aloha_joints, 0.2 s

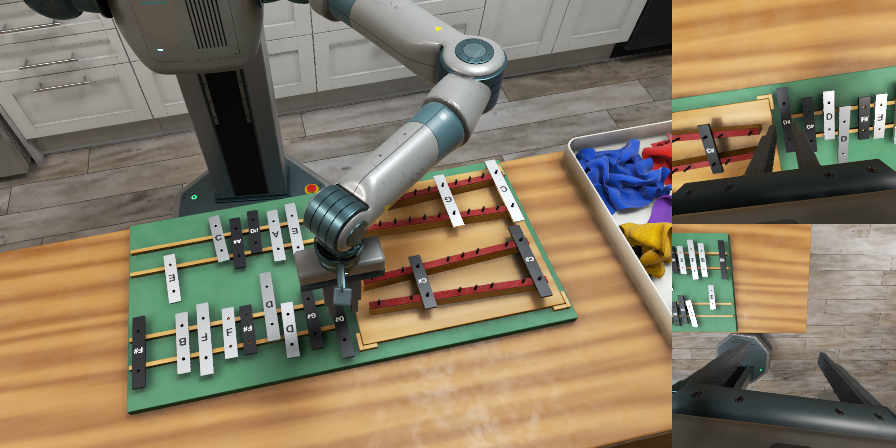R joints -16 135 28 111 132 -80 34, 480 -365 1140, 0 0 -100, 0 -100 0, 128. L joints 90 41 -91 88 90 -89 56, 672 269 878, 0 1 -100, 14 -99 -1, 28. Torso joints 630. Base. Camera 1095 259 1727, -57 1 -82, 6 100 -3
[1.575, 0.710, -1.594, 1.538, 1.571, -1.552, 0.972, 0.22, -0.282, 2.351, 0.483, 1.930, 2.301, -1.397, 0.600, 1.00, 0.630, 0.000, 0.000, 0.000]

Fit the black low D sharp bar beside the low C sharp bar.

[1.549, 0.701, -1.598, 1.534, 1.552, -1.526, 0.979, 0.22, -0.281, 2.351, 0.483, 1.931, 2.302, -1.397, 0.600, 1.00, 0.630, 0.000, 0.000, 0.000]
